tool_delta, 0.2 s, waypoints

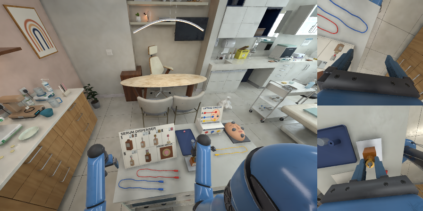R 266 776 351, 1 100 1, 16 1 -99, 28. L -323 756 274, 0 100 0, -95 0 -31, 94. Base. Camera 900, 0 63 77, 100 0 0

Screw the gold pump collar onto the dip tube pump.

R500500506500499542494 L499499500500500500500 B500500500
